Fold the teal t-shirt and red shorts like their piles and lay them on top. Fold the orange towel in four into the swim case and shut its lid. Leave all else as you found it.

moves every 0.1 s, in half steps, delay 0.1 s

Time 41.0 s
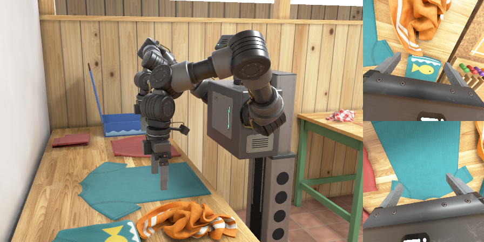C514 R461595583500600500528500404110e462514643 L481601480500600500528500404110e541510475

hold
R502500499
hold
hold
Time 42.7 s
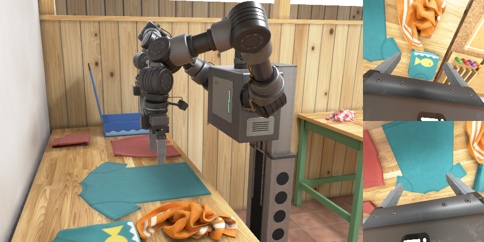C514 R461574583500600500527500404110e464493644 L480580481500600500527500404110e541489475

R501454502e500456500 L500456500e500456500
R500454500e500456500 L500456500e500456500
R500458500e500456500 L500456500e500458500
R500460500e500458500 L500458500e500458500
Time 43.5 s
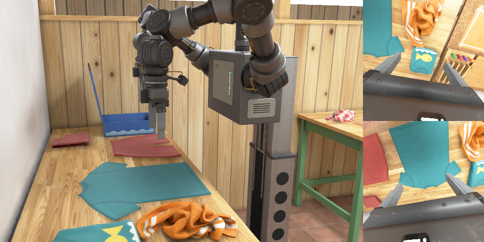C514 R461557583500600500527500404110e464477644 L480563481500600500527500404110e541473475

R501460502e498460501 L500462500e499460498
R501470502e494466499 L500470500e497464495
R500482500e494476499 L500480500e498476497
hold
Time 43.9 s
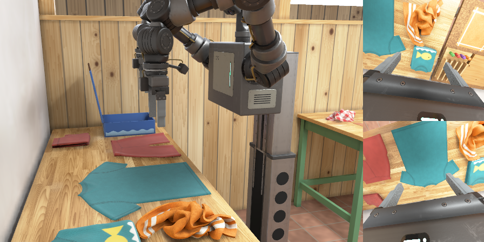C514 R461549583500600500527500404110e463468644 L480555481500600500527500404110e540464475

L500500500
hold
hold
hold
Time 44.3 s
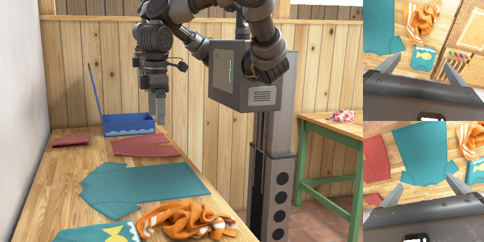C514 R461549583500600500527500404110e463468644 L480555481500600500527500404110e540464475

R496502505500512500500e503494505
R490508511500524500497e504490509
R485512514500530500507e505488511
R485514514500528500500e503490512
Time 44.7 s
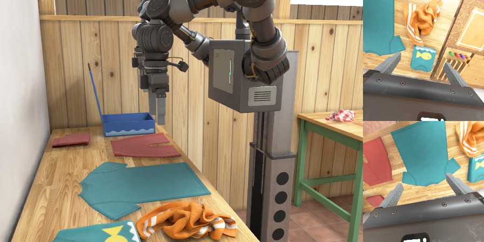C514 R460549584500600500519500402110e463467645 L480555481500600500527500404110e540464475

R484516515500530500500e496500512
R484516515500530500497
R480520518500532500500
R479520519500532500496
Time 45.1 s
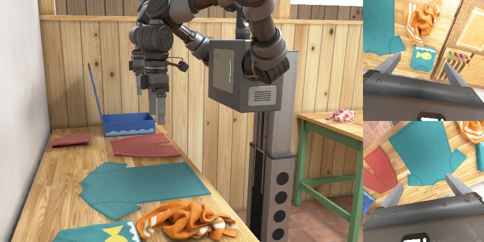C514 R457553587500600500498500400105e463467647 L480555481500600500527500404110e540464475

R480522520500532500500
R480522520500532500500
R480522520500532500500
R478524521500532500496
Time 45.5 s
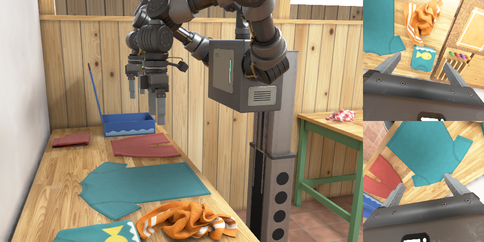C514 R452558591500600500472500404101e458472651 L480555481500600500527500404110e540464475

R477526523498534501500
R477528523500534500497
R477528523500534500500
R475530524501534502497
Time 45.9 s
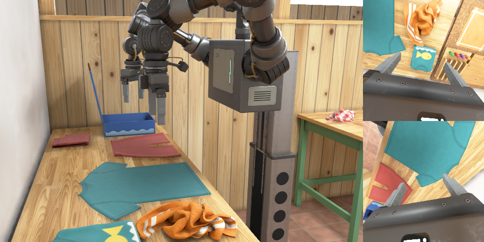C514 R448563595500600500452500412094e455476654 L480555481500600500527500404110e540464475

R477532523501534502500
R477534523500534500500
R475534524500534500500
R475534524500536500494
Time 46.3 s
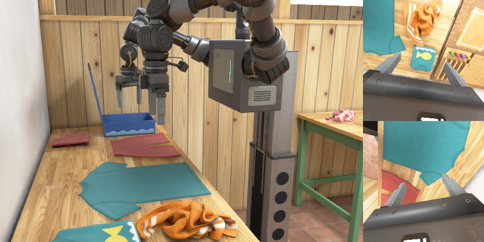C514 R442570600500600500429500429091e451483659 L480555481500600500527500404110e540464475

R475534524500536500500
R477536523500534500500
R477538523498536501500
R477538523498536501495
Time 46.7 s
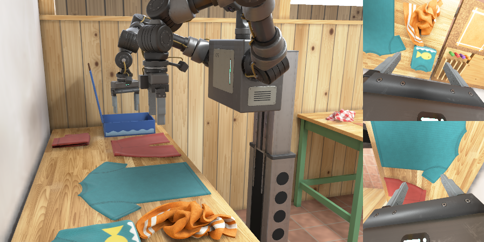C514 R437577605501600500415501447085e449488661 L480555481500600500527500404110e540464475

R475538524500536500500
R477540523500536500497
R478540521501536502500
R477540520501536502497
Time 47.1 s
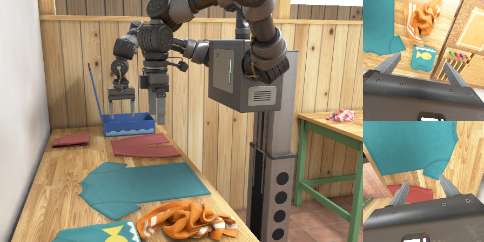C514 R432586610500600500403500474077e446496666 L480555481500600500527500404110e540464475

R477540520500536500500
R477540520500536500497
R478542521500536500500
R479542519500534500497
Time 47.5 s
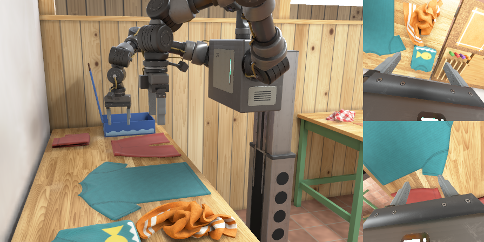C514 R427595614500600500400500500071e444503668 L480555481500600500527500404110e540464475

R480542518498534501500
R480542518499534503497
R482540517501534502500e497526502
R483540514500536500500
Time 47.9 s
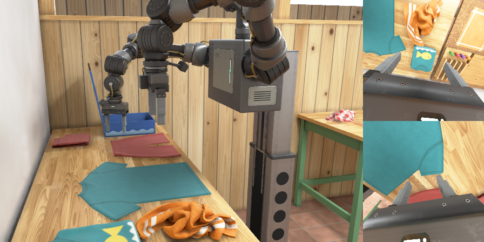C514 R423603617500600500402500522066e443509670 L480555481500600500527500404110e540464475

R483540514500536500500
R484540515500534500495
R485540514500534500500
R484538513500534500500
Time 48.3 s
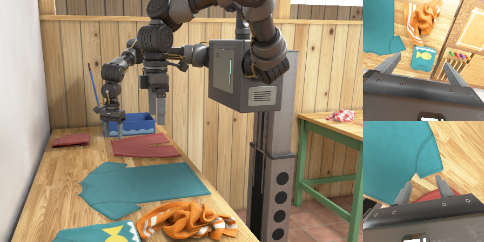C514 R419612621501600500413500549061e443517670 L480555481500600500527500404110e540464475

R486536512501532502500
R488536510499532503496
R489534509498532501500
R488534510500532500500
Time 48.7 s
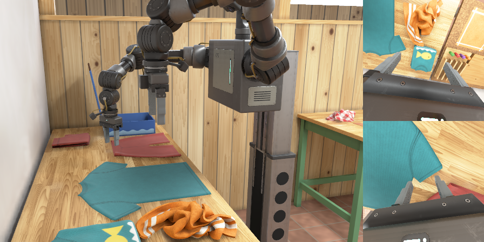C514 R416620623500600500427500568057e443524671 L480555481500600500527500404110e540464475

R488532510500532500500
R489532509500532500496
R491528508500532500500
R493526507500530500500
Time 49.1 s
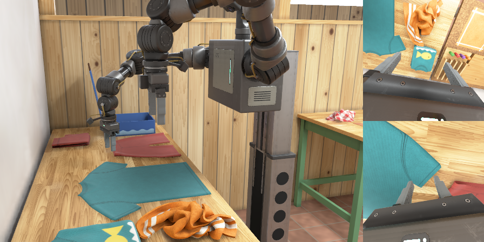C514 R414626625500600500443500582053e443528671 L480555481500600500527500404110e540464475

R493524507501530502500
R493524507501530502500
R492522505500528500500
R495520503500526500503
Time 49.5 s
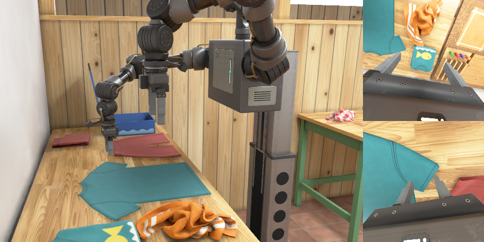C514 R412631626500600500462500593053e443533670 L480554481500600500527500404110e540464475

R497512502500516500500
hold
R501500502498500501495
hold
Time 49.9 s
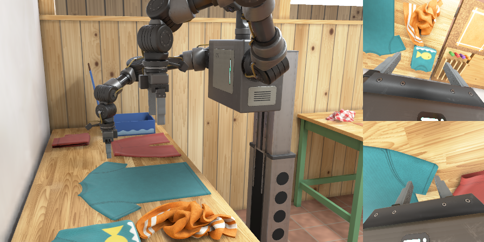C514 R412634627501600500474500597056e444536670 L480555481500600500527500404110e540464475

R500498500500500500500
hold
hold
hold
